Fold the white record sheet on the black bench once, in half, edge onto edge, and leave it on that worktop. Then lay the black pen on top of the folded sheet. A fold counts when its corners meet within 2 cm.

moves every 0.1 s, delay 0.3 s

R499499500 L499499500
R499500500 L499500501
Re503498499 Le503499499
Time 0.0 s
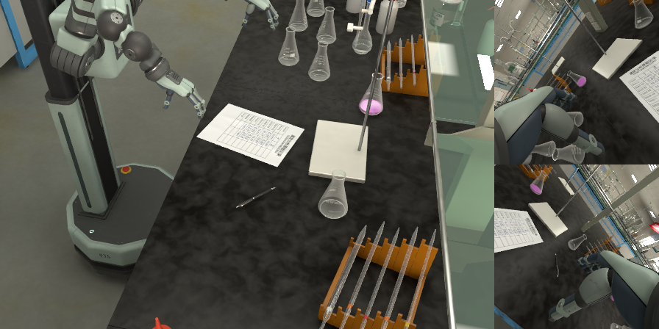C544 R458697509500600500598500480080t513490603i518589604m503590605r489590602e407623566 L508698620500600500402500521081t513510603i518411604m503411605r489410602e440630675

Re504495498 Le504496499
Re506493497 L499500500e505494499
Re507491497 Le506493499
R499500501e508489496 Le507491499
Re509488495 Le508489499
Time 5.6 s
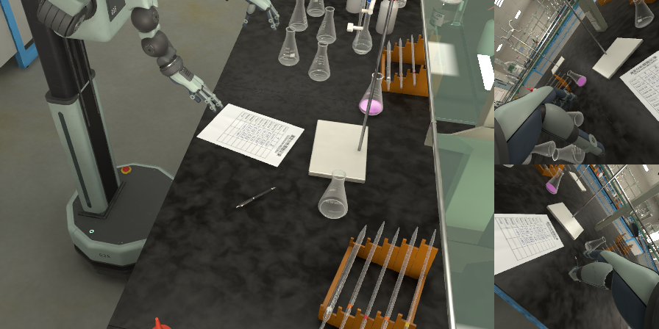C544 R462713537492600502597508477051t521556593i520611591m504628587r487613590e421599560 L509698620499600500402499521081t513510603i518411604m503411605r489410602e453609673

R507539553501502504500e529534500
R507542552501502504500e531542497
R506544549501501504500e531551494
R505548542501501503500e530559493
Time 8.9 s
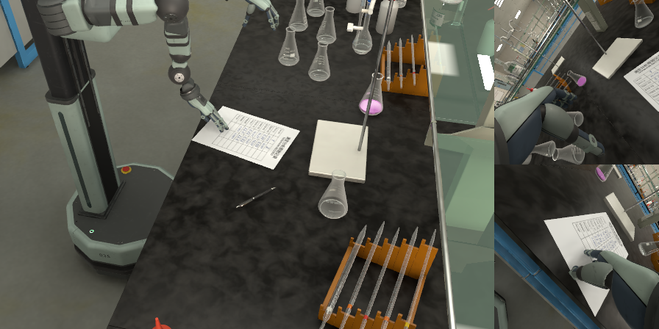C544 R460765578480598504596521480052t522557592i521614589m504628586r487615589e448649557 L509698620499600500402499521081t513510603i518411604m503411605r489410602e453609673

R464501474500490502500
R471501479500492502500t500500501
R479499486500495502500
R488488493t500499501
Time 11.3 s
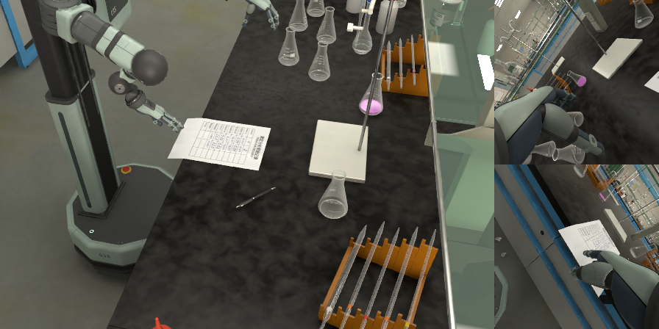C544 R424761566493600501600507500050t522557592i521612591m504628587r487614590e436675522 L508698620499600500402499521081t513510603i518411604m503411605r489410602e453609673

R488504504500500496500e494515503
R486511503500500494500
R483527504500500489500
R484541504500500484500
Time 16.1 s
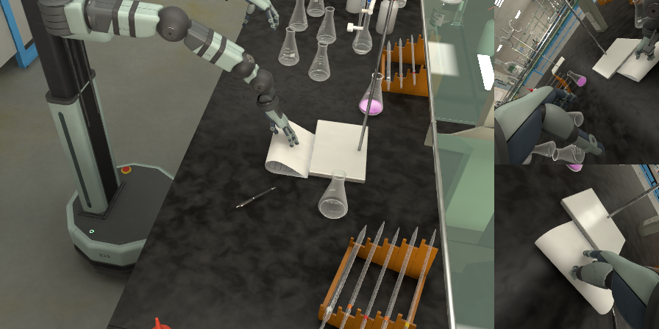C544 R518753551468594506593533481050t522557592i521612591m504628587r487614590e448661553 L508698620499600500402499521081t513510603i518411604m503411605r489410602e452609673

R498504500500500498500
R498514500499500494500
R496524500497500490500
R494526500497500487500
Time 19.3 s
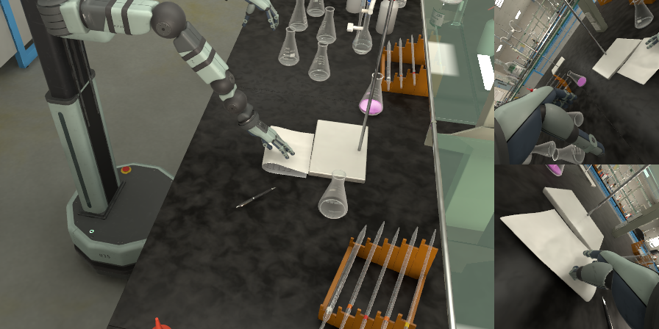C544 R513759535497600500598503480050t521557592i520612591m504628587r487614590e447653545 L508698620499600500402499521081t513510603i518411604m503411605r489410602e453609673

R498507502
R498503501
R494502502
R486502503
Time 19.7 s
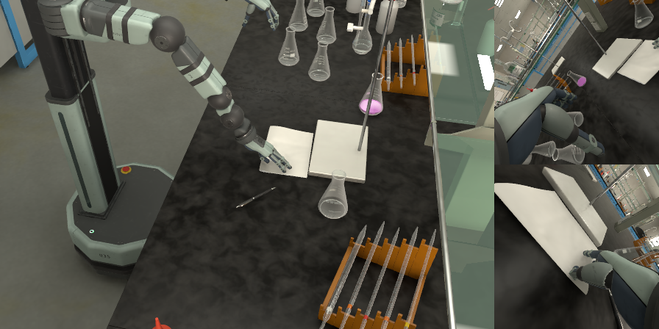C544 R512767531497600500598503480050t521557592i520612591m504628587r487614590e446661541 L508698620499600500402499521081t513510603i518411604m503411605r489410602e452609673

R479502505
R474501506
R477495505t501498501
R486482503
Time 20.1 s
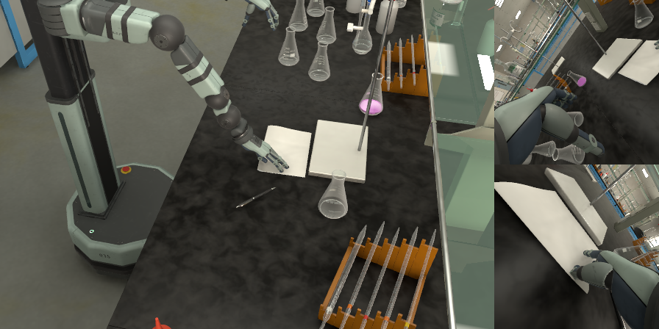C544 R509767532498600500598502480049t521559590i520612590m504628587r487614590e446660541 L508698620499600500402499521081t513510603i518411604m503411605r489410602e453609673

R495469499
R499462493
R499467490
R499481493t500500501
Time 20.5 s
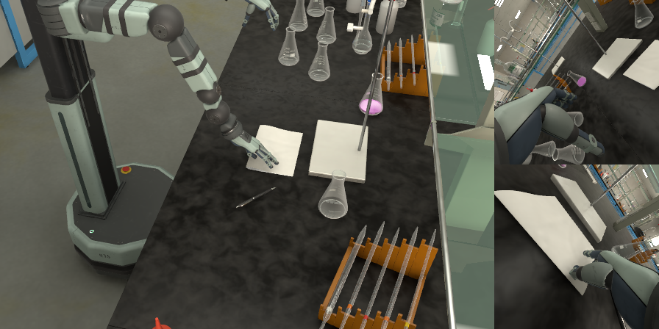C544 R502763533497600500598503480050t521557591i520612591m504628587r487614590e446653540 L508698620499600500402499521081t513510603i518411604m503411605r489410602e453609673

R499494498
Rt500500501
Rt500499501
hold
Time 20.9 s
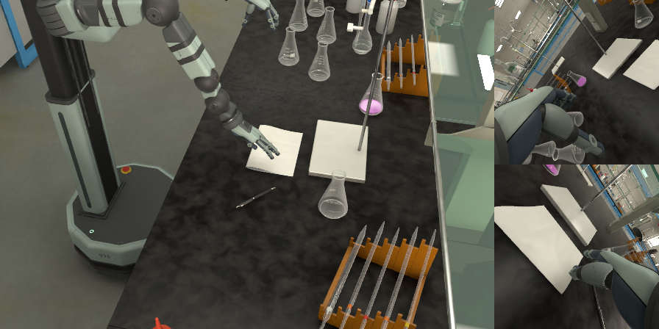C544 R502752530497600500598503480050t522557592i520612591m504628587r487614590e444642539 L508698620499600500402499521081t513510603i518411604m503411605r489410602e453609673

hold
R498499501
R498499502
Rt500501499
hold
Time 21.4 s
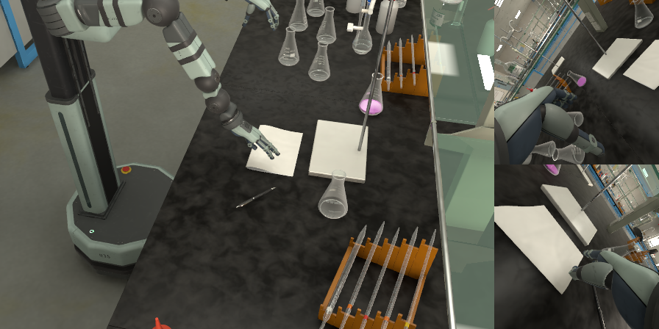C544 R502752530497600500598503480051t522556593i520612591m504628587r487614590e444642539 L508698620499600500402499521081t513510603i518411604m503411605r489410602e453609673

hold
hold
Rt501492505i498496503m499487511r500495503
Rt496471513i495488508m499447519r501469512
Rt495450514i494482511m500418495r503433498
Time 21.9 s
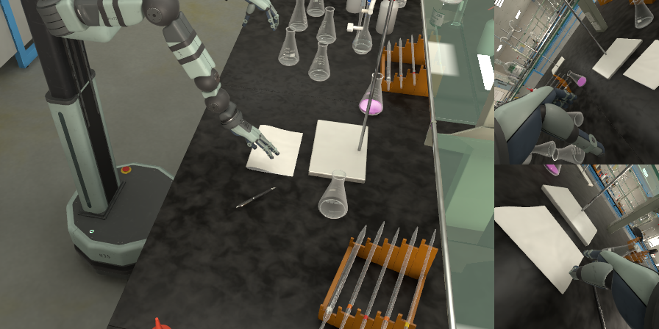C544 R502752531497600500598503480050t522557592i520612591m504628587r487614590e444642539 L508698620499600500402499521081t513510603i518411604m503411605r489410602e453609673

Rt493447506i495484508m502429464r504430469
Rt493459498m505464460r504457455
Rt494477496m502492478r502487467
Rt497489497m500499493
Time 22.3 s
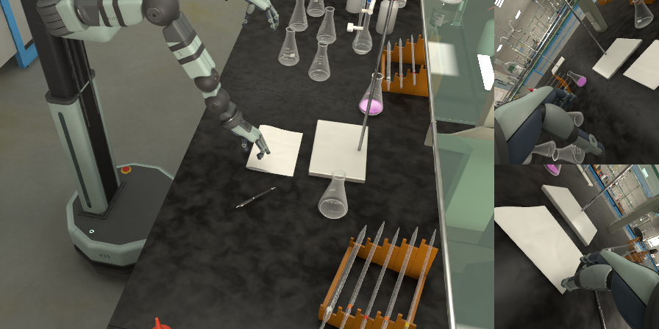C544 R502752531497600500598503480042t519521607i515596601m501556596r489560597e444642539 L508698620499600500402499521081t513510603i518411604m503411605r489410602e453609673

hold
R499498494500504500500t500505501i499497501r500500499
R500495479500514499500t500509499i499494501
R500493465500522499500t500512494i500491499
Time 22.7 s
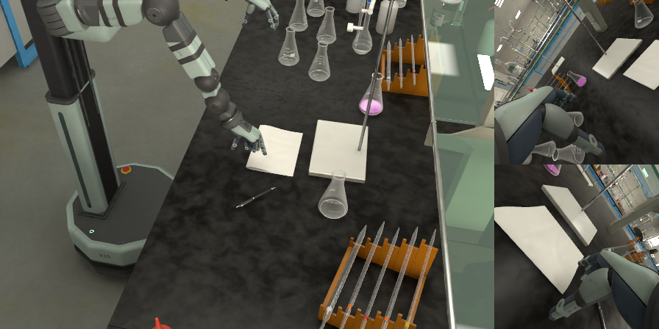C544 R502752531497600500598503480060t512490603i513589604m505537564r492534556e444642539 L508698620499600500402499521081t513510603i518411604m503411605r489410602e453609673

R500494459499525499500t500512489i500490494
R500496459499526499500t500511488i500491490
R500499460499526499500t501510492i500491488
R500505462499526499500t500505496i500491492
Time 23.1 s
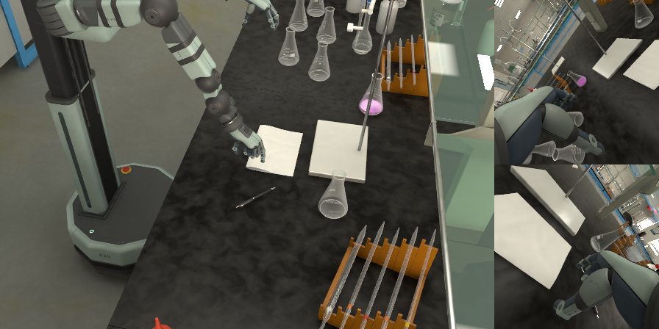C544 R502751520497600501591503459044t513502601i513580604m505537563r492534555e444642537 L508698620499600500402499521081t513510603i518411604m503411605r489410602e453609673

R500514466498526499500i500496496
R499517474499522499500t500503499i500497499
R499510487499512499500t500502500i500498500m500500499
R499502496t501509499i502491498m500500498r500500499
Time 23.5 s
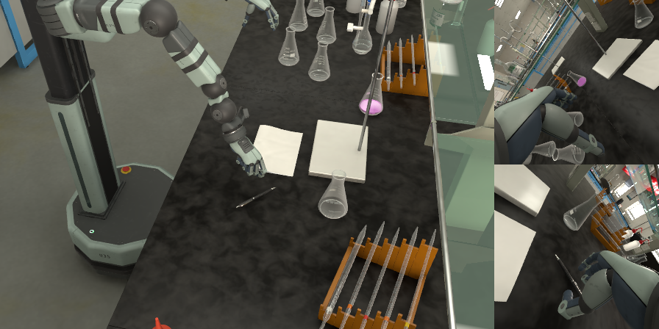C544 R503752504499600501569501428027t513512591i513567592m505537563r492534555e443646533 L508698620499600500402499521081t513510603i518411604m503411605r489410602e453609673

Rt500501500i500498500m500499500r500501500
Rt500503499i500495499m500499500r500500499
Rt500497500i499502501r500500501
R500500500i500500501
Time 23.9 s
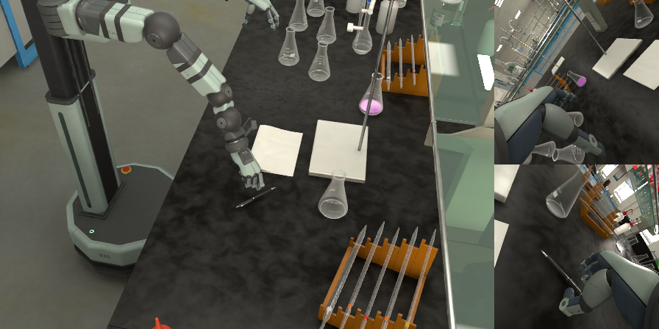C544 R503756498500600500557500418019t513518590i514562590m505537562r492534555e444655533 L508698620499600500402499521081t513510603i518411604m503411605r489410602e453609673

R505511495500497500500t501500501i500500501
R511524489500495500500t500503500i500496499r500500499
R508527490500496500500t500500501i500499500r500500499
R503522496t500501500r499500500
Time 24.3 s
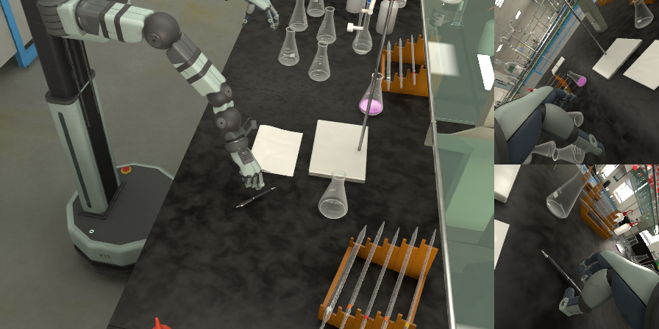C544 R504756498500600500558500418020t513516590i514562591m505536562r492534556e444655533 L508698620499600500402499521081t513510603i518411604m503411605r489410602e453609673

R500515500r500500501
R498510501i500501500
R498505501
Rt500499500
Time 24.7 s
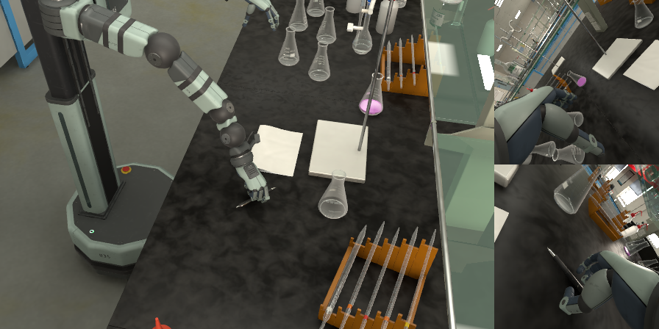C544 R507767495500600500561500421018t514518591i514560591m505536562r491534555e443669533 L508698620499600500402499521081t513510603i518411604m503411605r489410602e453609673

Ri500501501
Rt500499501
Rt500500501
Rt501504501i500497502
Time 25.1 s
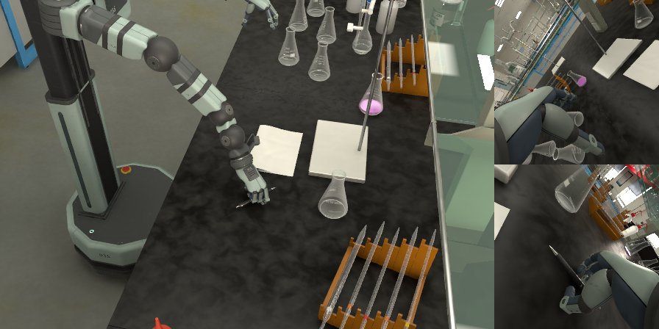C544 R507768495501600499561499421017t514518590i514560590m505536562r492534556e442672534 L508698620500600500402500521081t513510603i518411604m503411605r489410602e453609673

hold
Rt501504500i501496501
Rt500503500i500496501
Ri500496501
Rt500502501i500496501
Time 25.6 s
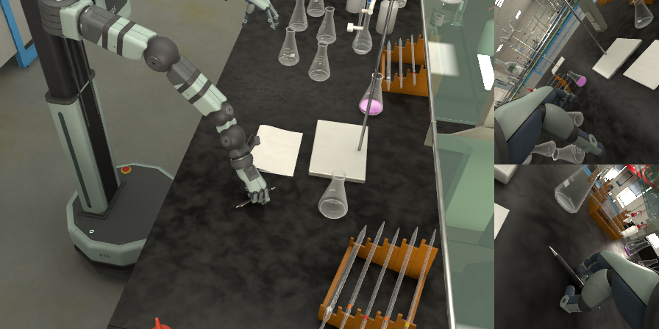C544 R507768495501600499561499421014t514520590i514558591m505536562r492534556e442672534 L508698620499600500402499521081t513510603i518411604m503411605r489410602e453609673

Rt500503500i500496501
Ri500496501
Rt500503500i500496501
Rt500503501i500496501
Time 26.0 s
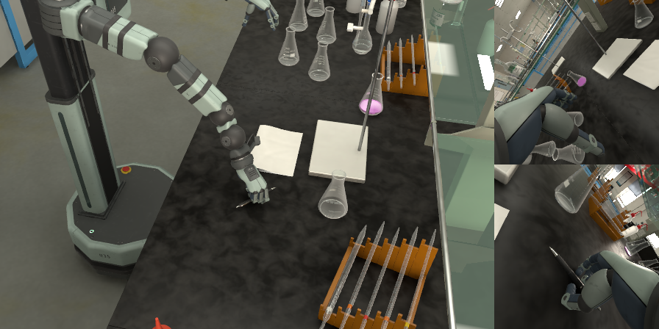C544 R508768495501600499561499421009t514523590i515554591m505536562r492534556e442672534 L508698620499600500402499521081t513510603i518411604m503411605r489410602e453609673

Rt500503501i500496501
Rt500503500i500496501
Rt501498500i500501500
Rt501501499i500499499r500500499
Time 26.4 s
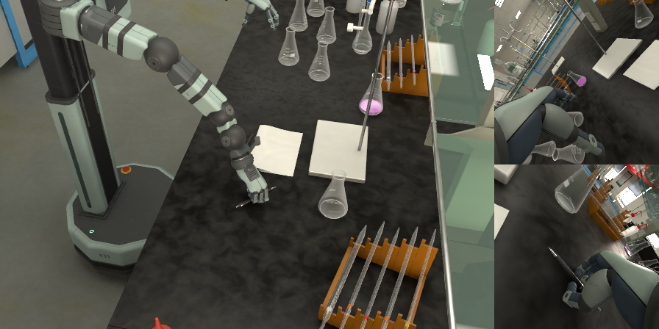C544 R508768495501600499561499421003t514526590i515549591m505536562r492534556e442672534 L508698620499600500402499521081t513510603i518411604m503411605r489410602e453609673

Rt501503498i501497498m500500498r500500497
Rt501505499i501496499m500500497
R496500502t501504499r500500497
R496496502t500505499i500496499m500500497
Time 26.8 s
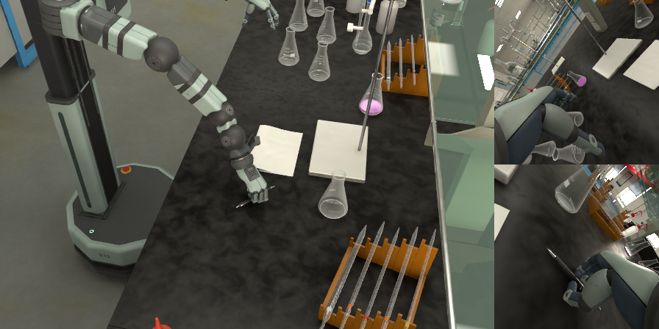C544 R507768495501600499561499421002t514527589i516547590m505536562r492534556e442672534 L508698620499600500402499521081t513510603i518411604m503411605r489410602e453609673

R497489501i500495499r500500498
R499480500
R499474500t501506498i501494498m500500497r500500498
R498471501
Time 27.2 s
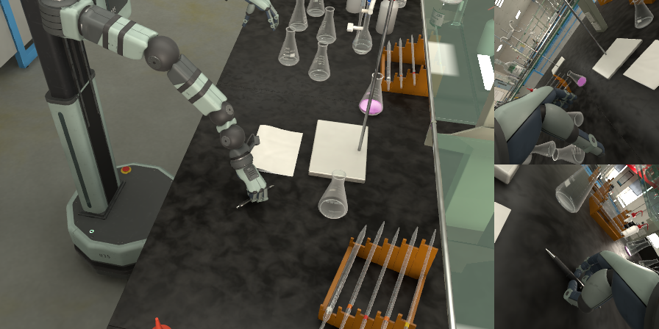C544 R507768495500600500561500421000t515528590i516546590m505536559r492534552e443671534 L508698620499600500402499521081t513510603i518411604m503411605r489410602e453609673

R498479501t501507497i501494497r500500498
R499490501m500501498r500501498
hold
hold
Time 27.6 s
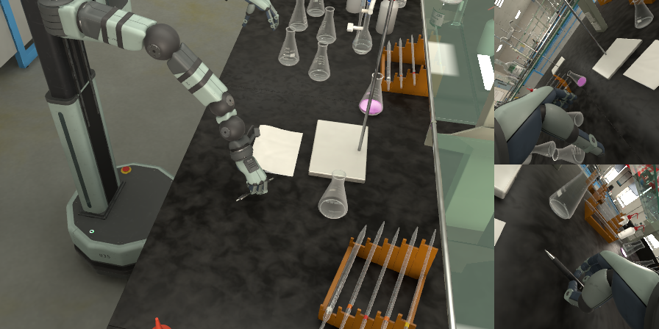C544 R507759495500600500561500421000t514528590i516546591m505536555r492534550e444660532 L508698620499600500402499521081t513510603i518411604m503411605r489410602e452609673

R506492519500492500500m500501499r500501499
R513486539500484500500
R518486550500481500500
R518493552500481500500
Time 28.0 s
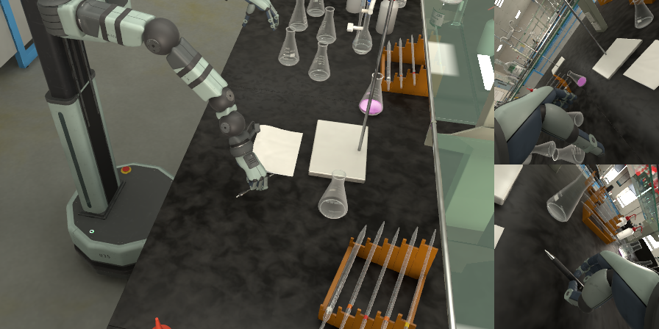C544 R507756495500600500561500421000t514528590i516546591m505537554r492535548e444658532 L508698620499600500402499521081t513510603i518411604m503411605r489410602e453609673

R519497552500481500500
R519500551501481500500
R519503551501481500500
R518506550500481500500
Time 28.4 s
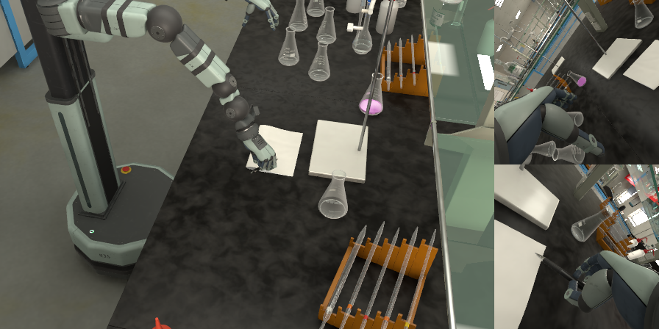C544 R514752513500600500579500439001t514529590i516546592m505538553r492536547e446652539 L508698620499600500402499521081t513510603i518411604m503411605r489410602e452609673

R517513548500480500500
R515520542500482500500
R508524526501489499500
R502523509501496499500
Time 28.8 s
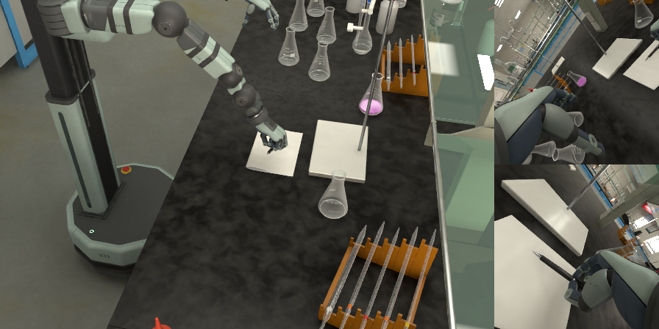C544 R522753535500600500593500463001t514529590i516546592m505538553r492536547e448655548 L508698620499600500402499521081t513510603i518411604m503411605r489410602e453609673

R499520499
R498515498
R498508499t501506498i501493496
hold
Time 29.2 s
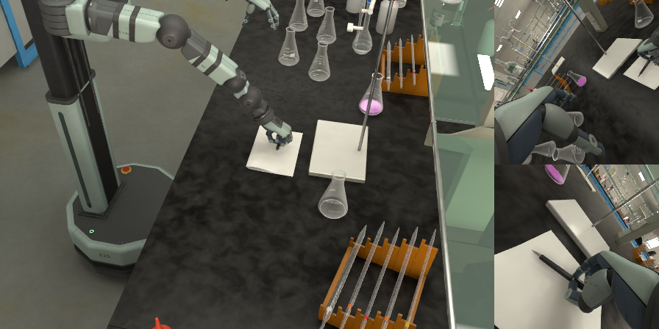C544 R526763547500600500598500480000t514529590i516546592m505538553r492536547e447668553 L508698620499600500402499521081t513510603i518411604m503411605r489410602e452609673

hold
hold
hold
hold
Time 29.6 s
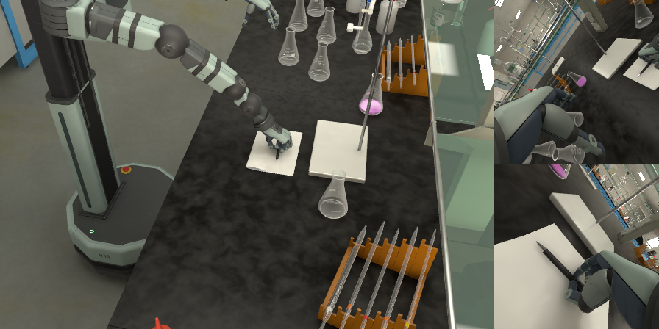C544 R526767547500600500598500480001t514529590i516546592m505538553r492536547e446674553 L508698620499600500402499521081t513510603i518411604m503411605r489410602e452609673

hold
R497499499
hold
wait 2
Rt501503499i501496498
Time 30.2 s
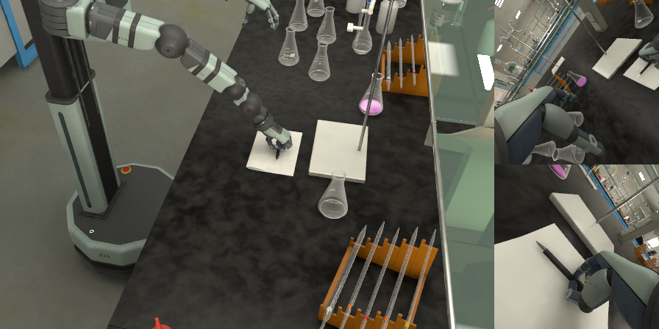C544 R526767547500600500598500480001t514529590i516546592m505538553r492536547e446673553 L508698620499600500402499521081t513510603i518411604m503411605r489410602e453609673

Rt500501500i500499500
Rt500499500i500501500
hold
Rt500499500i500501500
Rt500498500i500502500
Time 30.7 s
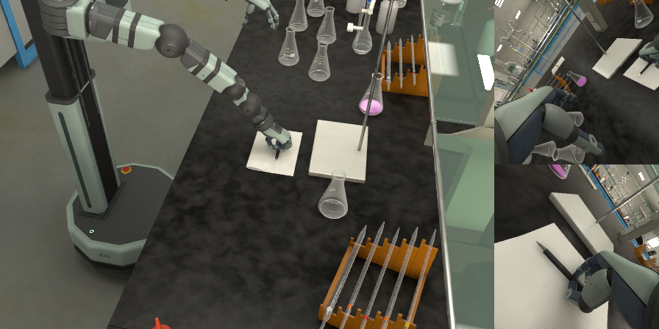C544 R526767547500600500598500479001t514528590i516546592m505538553r492536547e446673553 L508698620499600500402499521081t513510603i518411604m503411605r489410602e453609673

Rt500494500i499506500
Rt500490501i499511499m500499504r500499504
Rt499490500i498513499m500498506
Rt500494500i499508500m500499506r500499505
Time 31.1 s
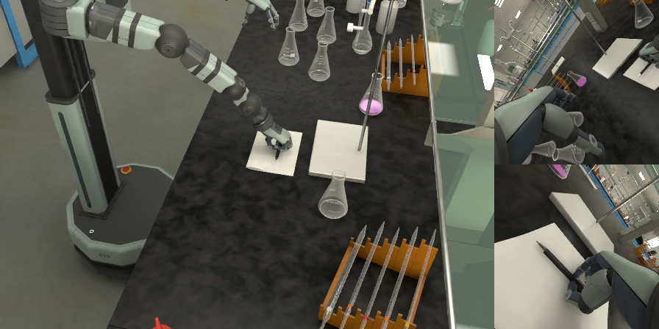C544 R526767547500600500598500479004t514526590i515548592m505538553r492536547e446673553 L508698620499600500402499521081t513510603i518411604m503411605r489410602e453609673

Rt500499500m500500505r500499504
Rm500500504r500499504
R498496500t500501500
R498492500m500500501
